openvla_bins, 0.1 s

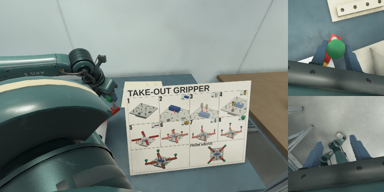R 485 421 57, 0 77 64, -5 64 -76, 60. L -139 4 577, 17 47 87, 91 27 -32, 38. Base. Head 50 40. Camera 526, 0 -77 -64

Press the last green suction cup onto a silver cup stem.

128 128 128 128 128 128 140 129 127 129 128 128 128 64 128 128 128 128 128
